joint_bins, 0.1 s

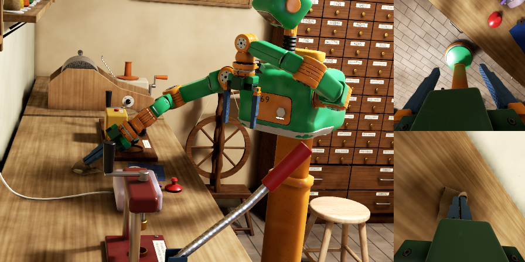R joints 10 66 -22 97 15 -60 32, 440 -464 39, 59 -52 -62, -18 -83 52, 2. L joints 112 2 -76 91 -67 103 -85, 278 -30 226, 0 0 -100, 0 -100 0, 80. Torso joints 804. Camera 1732 752 607, -82 -52 -25, -55 83 8

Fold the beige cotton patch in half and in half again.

135 118 123 127 116 117 128 18 128 128 128 128 128 128 128 255 128
